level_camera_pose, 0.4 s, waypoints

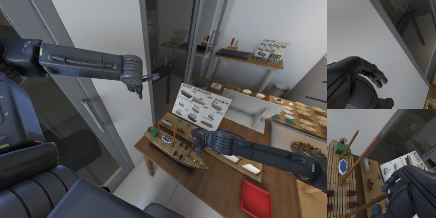R 161 507 290, -2 100 7, -25 -7 97, 15, tips 14 20 91, 14 58 92, 6 37 61, -8 34 53, -19 34 48. L -114 315 427, 4 100 7, 37 5 -93, 26, tips 12 -21 104, 19 -59 106, 6 -59 105, -8 -34 55, -18 -33 50. Base. Camera 1516, 0 69 72, 100 0 0
R540627322498600507475493597015t500500500i500500500m500500500r500500500l500500500 L472579357504600507537505407026t500500500i500500500m500500500r500500500l500500500 B500500500

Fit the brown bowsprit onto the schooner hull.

R541622322t500499499r500500502l501500501 Lr500500499
